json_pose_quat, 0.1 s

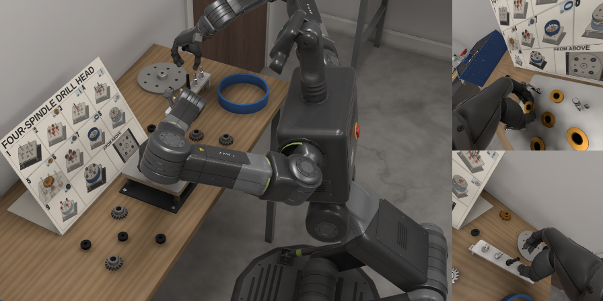R 463 -257 167, 0 0 -100, 97 -23 0, 35, tips 15 21 124, 23 72 125, 6 72 125, -10 40 66, -21 39 59. L 454 113 79, 0 1 -100, -76 -65 -1, 21, tips 14 -27 124, 24 -61 126, 5 -65 126, -10 -42 56, -22 -42 51. Camera -45 1357 1391, 17 -71 -68, -97 -23 0
{"right": {"position": [0.463, -0.257, 0.167], "rotation": [0.000, -0.783, -0.622, -0.002], "gripper": 0.035, "thumb": [0.015, 0.021, 0.124], "index": [0.023, 0.072, 0.125], "middle": [0.006, 0.072, 0.125], "ring": [-0.010, 0.040, 0.066], "little": [-0.021, 0.039, 0.059]}, "left": {"position": [0.454, 0.113, 0.079], "rotation": [0.006, -0.909, 0.416, 0.005], "gripper": 0.021, "thumb": [0.014, -0.027, 0.124], "index": [0.024, -0.061, 0.126], "middle": [0.005, -0.065, 0.126], "ring": [-0.010, -0.042, 0.056], "little": [-0.022, -0.042, 0.051]}}

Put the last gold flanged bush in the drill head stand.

{"right": {"position": [0.463, -0.258, 0.167], "thumb": [0.015, 0.022, 0.125], "middle": [0.007, 0.072, 0.125]}, "left": {"position": [0.454, 0.113, 0.078], "rotation": [0.006, -0.909, 0.417, 0.004], "gripper": 0.023, "thumb": [0.014, -0.025, 0.124], "index": [0.023, -0.063, 0.126], "middle": [0.005, -0.067, 0.126], "little": [-0.021, -0.041, 0.051]}}
